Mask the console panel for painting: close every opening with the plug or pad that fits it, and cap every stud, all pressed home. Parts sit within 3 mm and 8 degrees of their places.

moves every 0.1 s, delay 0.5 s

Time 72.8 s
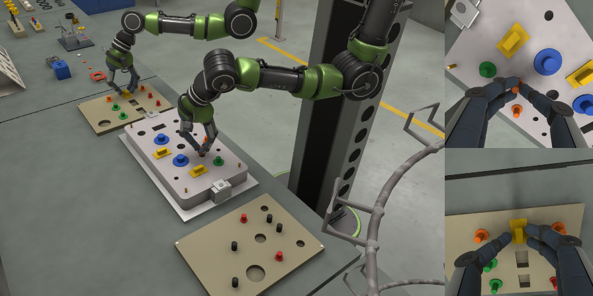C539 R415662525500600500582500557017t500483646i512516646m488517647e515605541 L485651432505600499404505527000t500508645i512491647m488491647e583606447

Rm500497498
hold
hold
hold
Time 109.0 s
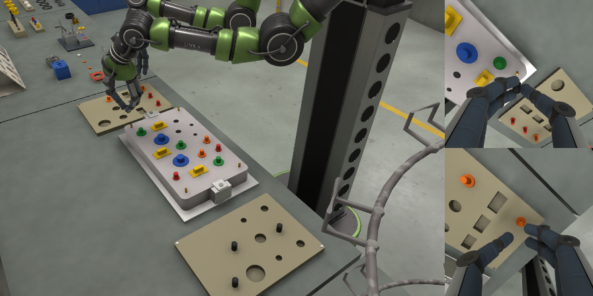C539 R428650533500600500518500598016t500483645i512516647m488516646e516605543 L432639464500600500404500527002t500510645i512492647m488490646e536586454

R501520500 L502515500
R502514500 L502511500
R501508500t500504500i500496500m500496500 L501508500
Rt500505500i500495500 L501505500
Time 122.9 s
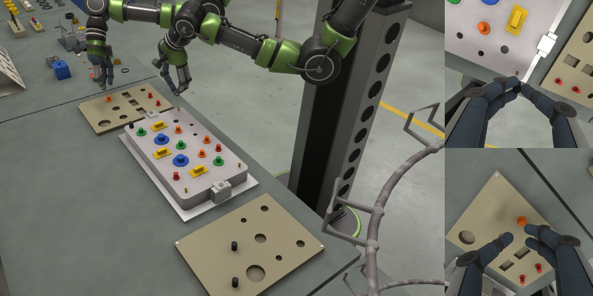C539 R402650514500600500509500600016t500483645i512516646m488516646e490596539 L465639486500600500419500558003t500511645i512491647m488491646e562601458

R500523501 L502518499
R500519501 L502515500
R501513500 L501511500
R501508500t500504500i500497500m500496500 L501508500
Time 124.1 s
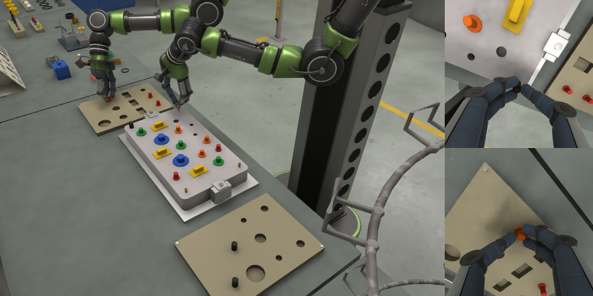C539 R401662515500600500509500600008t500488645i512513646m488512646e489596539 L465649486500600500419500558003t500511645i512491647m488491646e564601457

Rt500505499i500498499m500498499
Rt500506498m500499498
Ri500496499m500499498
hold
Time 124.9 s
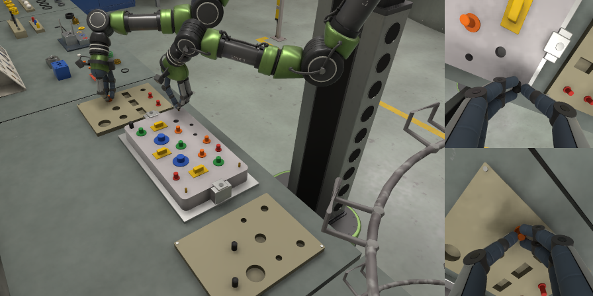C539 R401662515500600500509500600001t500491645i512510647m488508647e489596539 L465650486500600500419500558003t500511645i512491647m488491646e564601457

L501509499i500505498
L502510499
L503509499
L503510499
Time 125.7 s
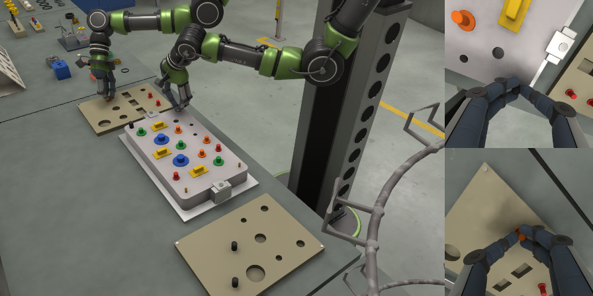C539 R401662515500600500509500600000t500491645i512509647m488508647e489596539 L465654486500600500419500558000t500509644i512493646m488493646e564601457

hold
hold
R501495500 L502503499t500496498i500502499m500502499
R501491500 L502500499t500501500i500497500m500498500
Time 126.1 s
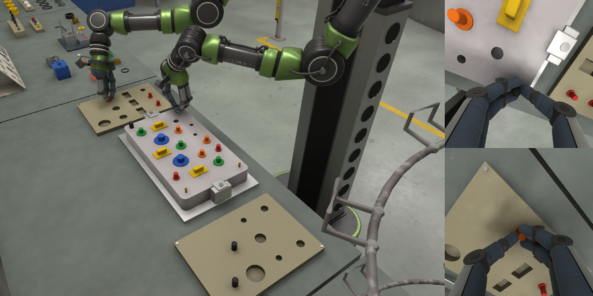C539 R401663515500600500509500600000t500491645i512509647m488508646e489596539 L465654486500600501419499558000t500509644i512494645m488493645e564601457

R501484500 L502499499t500505501i500492501m500493501
R502479499 L502497499t500507501i500491501m500492501
R504473498 L502490500t500507501i500491502m500492501
R507468496 L502482498t500506501
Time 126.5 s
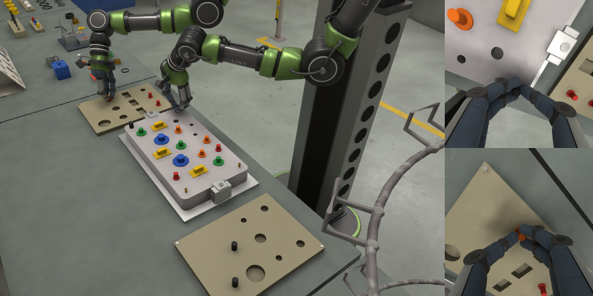C539 R401662515500600500509500600000t500491645i512509647m488508646e489596539 L465654486500600501419499558000t500509644i512494645m488493645e564601457

R512466492 L505474487500499500500t500502501i500498501m500498501
R519466488 L510472473500497500500t500501500i500499500m500499500
R526471483 L517479455500496500500i500499500
R530476480 L521488443500495500500
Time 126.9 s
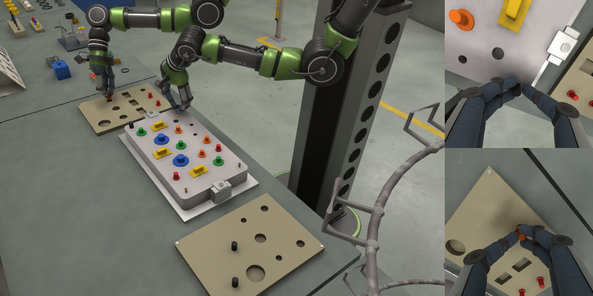C539 R401656515500600500509500600000t500491645i512509647m488508646e490596539 L465654486500600500419500558013t500516645i512486646m488486646e564602457

R534483477 L524496435499495500500
R535488476 L524498433499495500500
R536493476 L524499433499495500500
R536496476 L524499433500494500500
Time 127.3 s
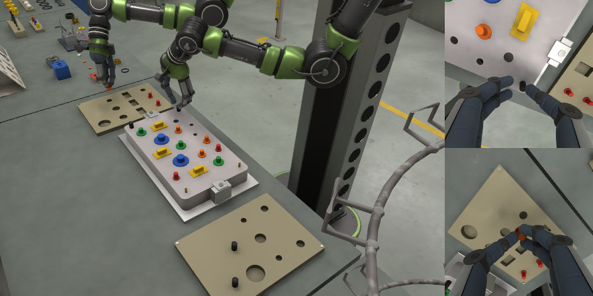C539 R405647512500600500509500600000t500491645i512509647m488508646e492597538 L467646481500600500418500557018t500518645i512484647m488484647e565602456

R537498476 L524500433500494500500
R537499475 L525500433500494500500
R538499475 L524499433499495500500
R537499475 L525500433499495499500
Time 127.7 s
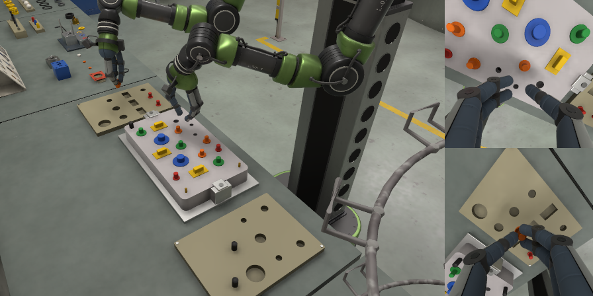C539 R416641505500600500509500600000t500491645i512509647m488508646e501601537 L474644459500600500414500552018t500518645i512483647m488483646e574604451

R537499475 L524499433499495499500
R537500475 L524500434499495500500
R537500475 L524499433499494500500
R536500476 L524500434499494500500
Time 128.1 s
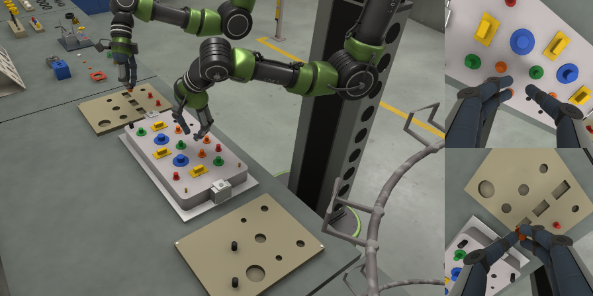C539 R430640495500600500509500600000t500491645i512509647m488508646e512604536 L483644434499600501411499545018t500518645i512483647m488483646e581606447

R537499476 L524499433499494500500
R537500476 L524500434500495499500
R536499477 L524499433500495499500
R534500478 L524499434500495499500
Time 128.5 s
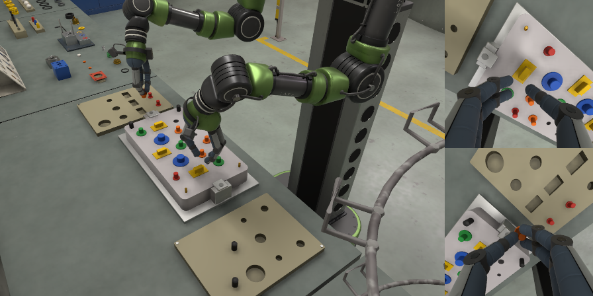C539 R440640488500600500509500600000t500491645i512509647m488508646e519606536 L489644414500600500409499541018t500518645i512483647m488483646e582606444

R530500480 L523501437499495500500
R526500483 L521504442499495500500
R520499487 L516510455499496500500
R516499491 L511514469499497500500
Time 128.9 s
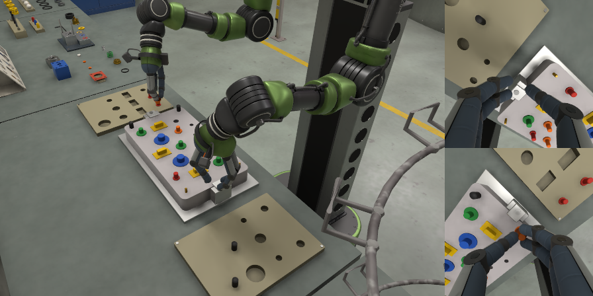C539 R454640478500600500509500600000t500491645i512509647m488508646e528607538 L498644388500600501406500534018t500518645i512483647m488483646e580605437

R510499495 L506512485
L503506494
hold
hold
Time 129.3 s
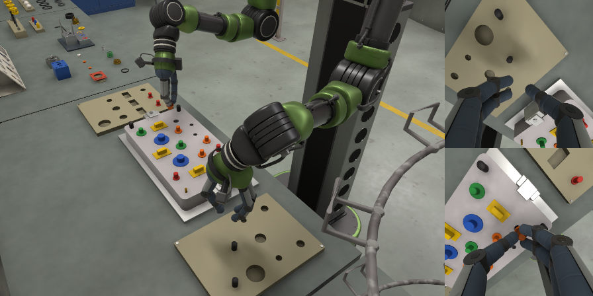C539 R463640472500600500509500600000t500491645i512509647m488508646e531607540 L505646368500600501404500528018t500518645i512483647m488483646e577603428

hold
hold
hold
R500500501 L500499502
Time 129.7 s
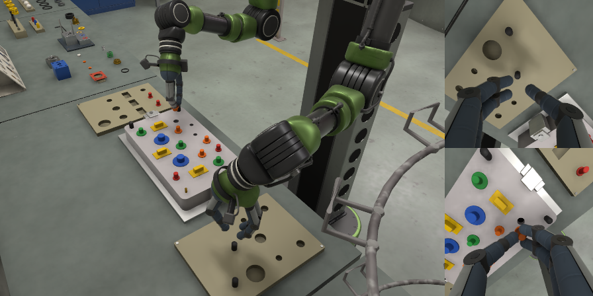C539 R465640470500600500509500600000t500491645i512509647m488508646e532607540 L506649364500600500404500527018t500518645i512483647m488483646e577602427

L500499503
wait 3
R500506500501500500500 L500507500
R500513500503500500500 L500516500
R500519500504500500500 L500523500
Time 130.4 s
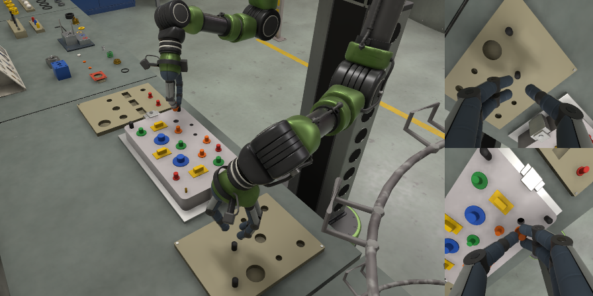C539 R465640470500600500509500600000t500491645i512509647m488508646e532607540 L506649364500600500404500527018t500518645i512483647m488483646e577602427

R500520500504500500500 L501526500
R500518501503500500500 L501524500
R500515501 L501520501
R501511501 L501513501
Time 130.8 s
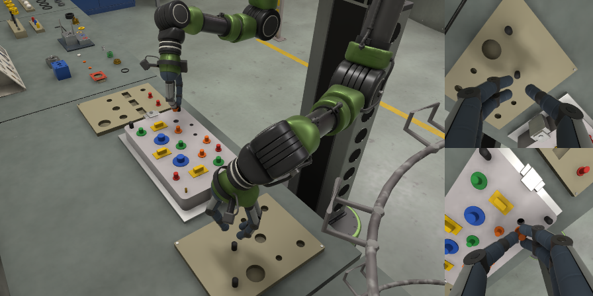C539 R465642470500600501509499600000t500491645i512509647m488508646e532607540 L506651364500600500404500527018t500518645i512483647m488483646e577602427

R501509501 L501508501t500496500i500505500m500504500
R501508501 Lm500505500
R501509502 L500502500t500496500i500505500
R501511502 Lt500496500i500506500m500505500
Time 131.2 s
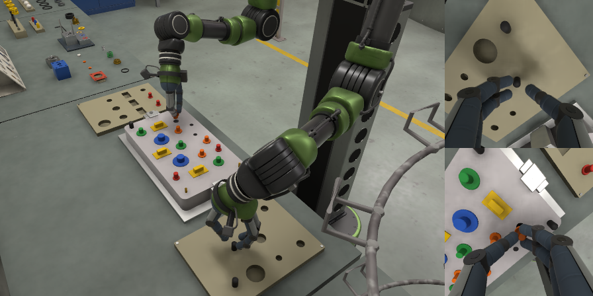C539 R465649470500600505509495599000t500491645i512509647m488508646e531607540 L506660364500600500404500527018t500518645i512483647m488483646e577602427

R501513502 Lt500496500i500505500m500505500
R501513502 L500499501t500496500i500506500m500505500
R501514502 Lt500501500i500506500m500505500
Lt500498499i500502499m500502499
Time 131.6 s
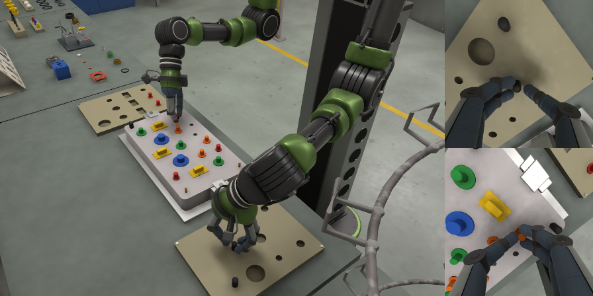C539 R465651470500600505509495599000t500492645i512509647m488508646e532607540 L506662364500600500404500527010t500515645i512487647m488487647e577602427

Lt500496498
Lt500494498i500502498m500502498
Li500502499m500503499
Lt500496499i500503499
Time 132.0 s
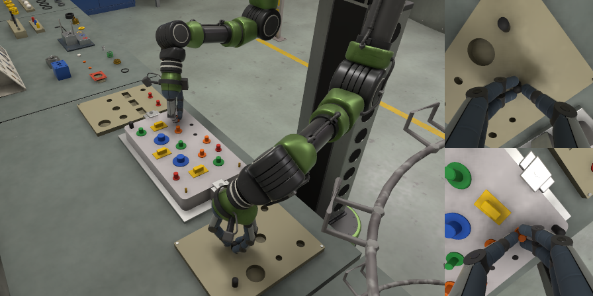C539 R465654470500600505509495599000t500491645i512508646m488508646e532607540 L506662364500600500404500527004t500512646i512492647m488491647e577602427

hold
R500506502t500503499i500499500m500499500 L500496501
R500501502t500499500i500502501m500503501 L500491501
R500499502t500494500i500506501m500507501 L500482501
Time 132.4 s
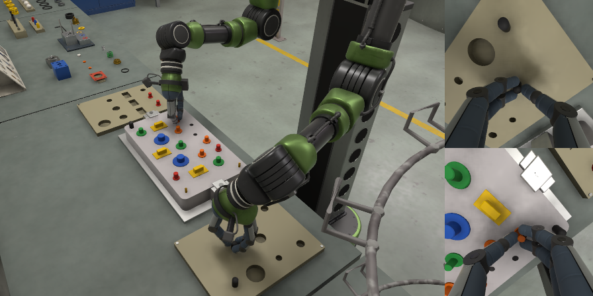C539 R465654470500600505509495599000t500491645i512508645m488507645e532607540 L506662364500600500404500527002t500511645i512492647m488491646e577602427

R500498501t500493500i500507501m500508501 L499472502
R501493502t500493500i500508501m500508501 L496463506
R501486502t500497500i500507501m500506501 L492456512
R498479508i500503501m500502501 L484457521
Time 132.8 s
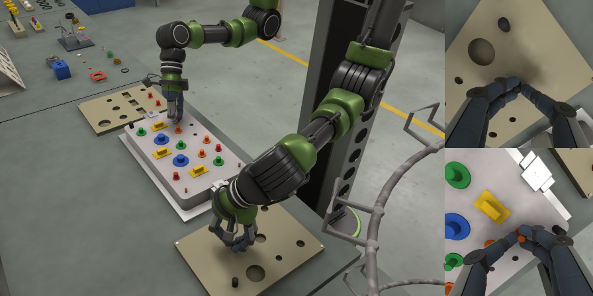C539 R465654470500600506509494599000t500491645i512508645m488508645e532607540 L506661364500600500404500527002t500511645i512492647m488492647e577602427

R491475518499500500500i500500501 L477462529
R483477532i500499500 L470472536
R476485546498500500500 L466481541
R471492555498500500500 L464489544
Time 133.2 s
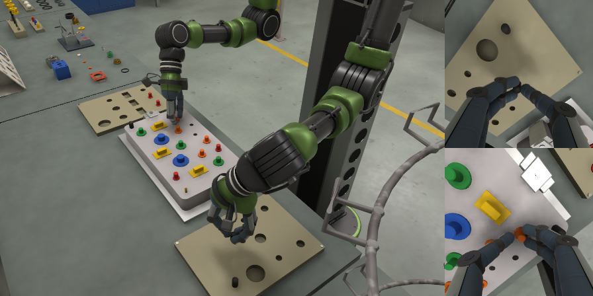C539 R465653470500600506509494599014t500484645i512515646m488515646e532607540 L505652365500600500404500527002t500511645i512492647m488492647e577602427

R469497560498500500500 L464494545
R470501560498500500500 L466498543
R472504556 L468499539
R477509547499500500500 L473500533
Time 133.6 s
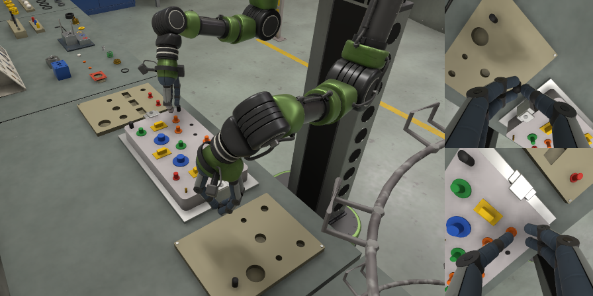C539 R460645479500600504509496599016t500483645i512516647m488516647e532607541 L496640376500600500404500527002t500511645i512492647m488492647e574602430

R483514533499500501500 L479500526
R490515520 L486500518
R496510509
hold
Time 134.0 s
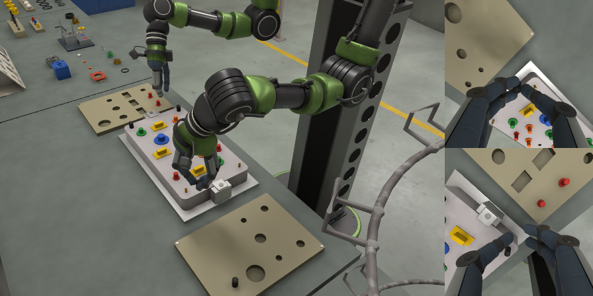C539 R450645499500600501509499600016t500483645i512516647m488516647e532607541 L484638391500600500404500527002t500511645i512492647m488492647e570602433

hold
L501499500
hold
R501500500
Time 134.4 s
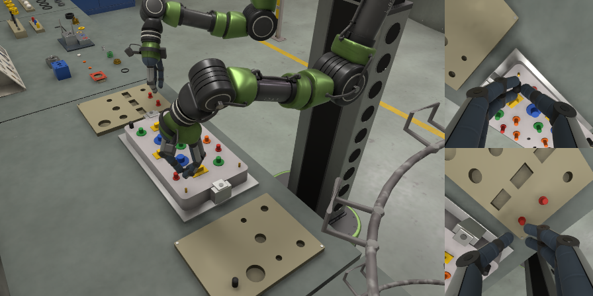C539 R445649508500600500509500600016t500483645i512516647m488516647e531607541 L478639397500600500404500527002t500511645i512492647m488492647e568602435

hold
hold
L502499500
hold
hold
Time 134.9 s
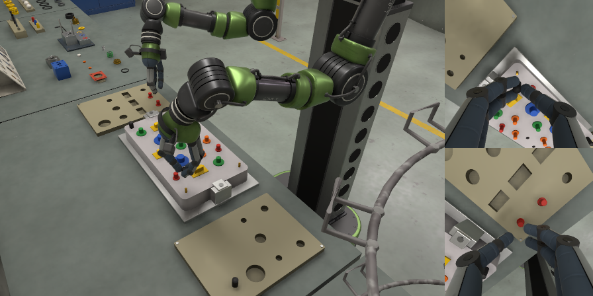C539 R445650508500600500509500600016t500483645i512516647m488516647e531607541 L478639398500600500404500527002t500511645i512492647m488492647e568602435

hold
R502508500 L501506499
R502516500 L501513498
R502524500 L501518499
R501526500 L501519500
R501524500 L501517500
R501520501 L501515500
R501513501 L502511500
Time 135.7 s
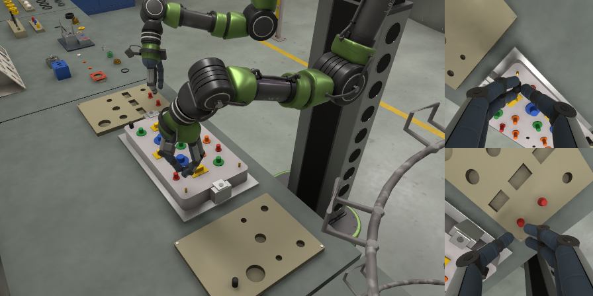C539 R445651508500600500509500600016t500483645i512516647m488516647e532607541 L478639398500600500404500527002t500511645i512492647m488492647e569602435

R501508501t500504500i500496500m500495500 L502508500
R501504500i500495500m500494500 L501506501
Rt500504500i500495500m500494499 L501505501
Rt500504500i500495500m500494499 L501505501
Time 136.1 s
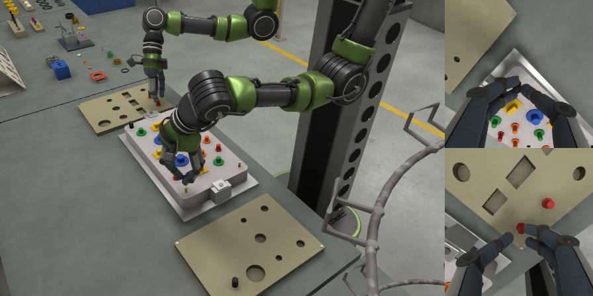C539 R446659508500600500509500600016t500483645i512516647m488516647e532607542 L478646397500600500404500527002t500511645i512492647m488492647e569602435

Rt500504500i500495500m500494500 L501504500
Rt500504500i500495500
Rt500501500i500499500m500499500
Rt500503498i500497498m500498498
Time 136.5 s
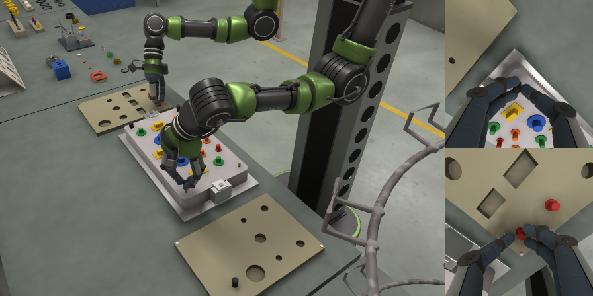C539 R446662508500600500509500600009t500487645i512512647m488512647e532607542 L478649397500600500404500527002t500511645i512492647m488492647e570602435

hold
Rt500505498i500495498m500497498
Rt500504499m500497499
hold
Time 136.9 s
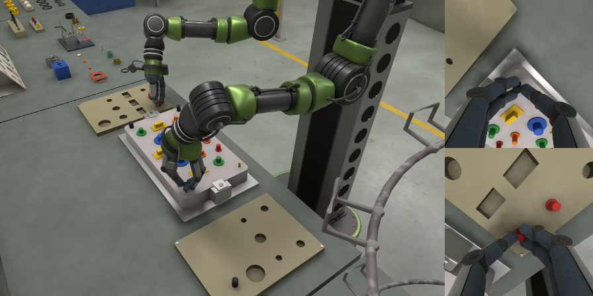C539 R446663508500600500509500600002t500489646i512509648m488508647e532607542 L478650397500600500404500527002t500511645i512492647m488492647e570602436

hold
L501503500t500494498i500506498m500505498
L501506500t500493497i500507497m500506497
L501509501
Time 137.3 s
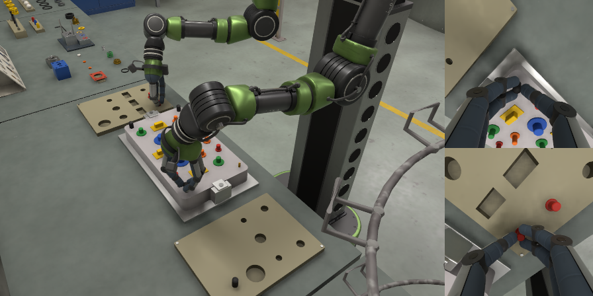C539 R446663508500600500509500600001t500490645i512509647m488507646e532607542 L478650397500600500404500527002t500511645i512492647m488492647e570602436

L501509501
L501509501
L501509500
L502509500
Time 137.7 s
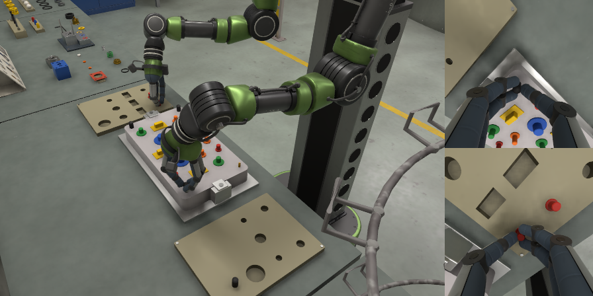C539 R446663508500600500509500600000t500490645i512509647m488507646e532607542 L478651397500600500404500527001t500510645i512493647m488492647e570602436

R500500500 L502509500
L502508500
hold
hold
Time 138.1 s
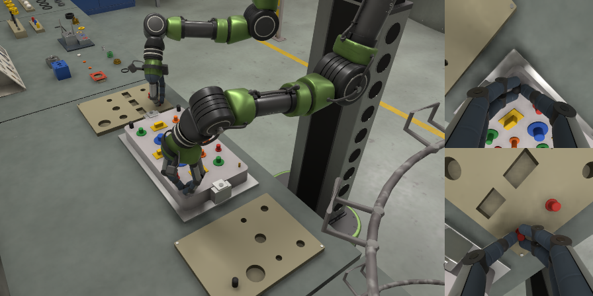C539 R446663508500600500509500600000t500490645i512509647m488507646e532607542 L478653397500600500404500527000t500510644i512493646m488493645e570602436

R501494500 L502502500i500503499
R501487500 L502499500t500498499i500499500m500500501
R501476499 L501498500t500503501i500494501m500495502
R503467497 L501497500t500507501i500490501m500491501
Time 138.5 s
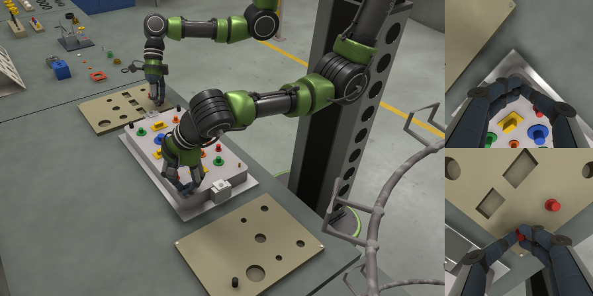C539 R445663508500600500509500600000t500490645i512509647m488507646e532607542 L478654397500600500404500527000t500509644i512496645m488494645e570602436

R508460490 L502491500t500507501i500490501m500491501
R514457482 L503484498i500490501m500490501
R521462471 L506476490i500495501
R526470462 L511473480t500502500
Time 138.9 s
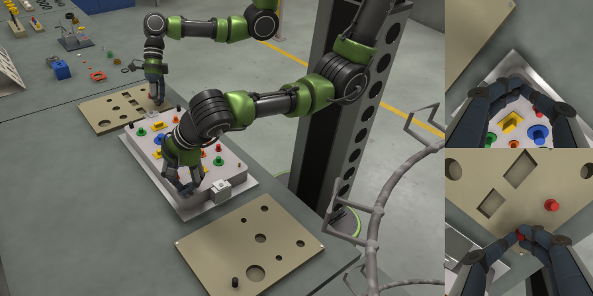C539 R445660508500600500509500600000t500490645i512509647m488507646e532607542 L478654397500600500404500527000t500510644i512495645m488494645e570602436

R530481457 L519478466m500499500
R532488454 L525486454
R532494453 L530494446m500501500
R533497452 L531497443
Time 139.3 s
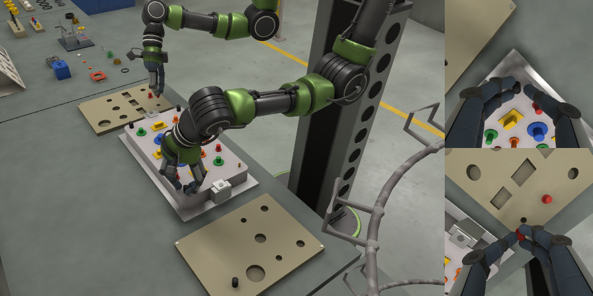C539 R447649505499600500509500600000t500490645i512509647m488507646e533607542 L478652397500600500404500527014t500516645i512485646m488485646e570602436

R533499452 L531499442
R533500452m500499500 L531499443
R532500453 L531499443
R532500454 L531500444
